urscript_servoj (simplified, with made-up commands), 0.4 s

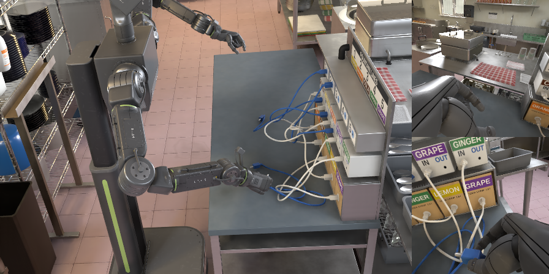R joints 8 61 -34 104 52 -25 77, 502 -262 121, 20 74 -64, 89 -41 -19, 4, tips 12 26 105, 13 49 106, 6 37 53, -8 35 48, -18 35 43. L joints 31 111 -51 133 31 -24 133, 446 364 333, 45 -54 -71, -76 -65 1, 15, tips 13 -20 104, 13 -59 105, 5 -36 63, -8 -34 55, -18 -33 50. Torso joints 815. Base. Camera 428 -1563 1178, -7 83 -55, 100 3 -9
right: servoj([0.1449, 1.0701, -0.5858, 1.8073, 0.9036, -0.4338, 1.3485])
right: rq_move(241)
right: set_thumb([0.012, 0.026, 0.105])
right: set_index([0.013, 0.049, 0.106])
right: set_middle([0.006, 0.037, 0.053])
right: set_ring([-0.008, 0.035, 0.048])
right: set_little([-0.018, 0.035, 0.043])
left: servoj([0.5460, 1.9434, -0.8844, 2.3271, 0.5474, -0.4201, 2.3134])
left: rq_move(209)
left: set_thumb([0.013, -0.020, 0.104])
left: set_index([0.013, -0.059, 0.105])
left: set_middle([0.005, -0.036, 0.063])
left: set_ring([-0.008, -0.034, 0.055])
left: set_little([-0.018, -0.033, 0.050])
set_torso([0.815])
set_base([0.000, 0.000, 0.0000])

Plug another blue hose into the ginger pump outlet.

right: servoj([0.0690, 0.9688, -0.3587, 1.8646, 0.6346, -0.6910, 1.7292])
right: rq_move(255)
right: set_thumb([0.016, 0.057, 0.091])
right: set_index([0.019, 0.020, 0.091])
right: set_middle([0.006, 0.037, 0.052])
right: set_ring([-0.008, 0.036, 0.047])
left: rq_move(210)
left: set_little([-0.018, -0.033, 0.049])
set_base([0.000, 0.000, -0.0001])
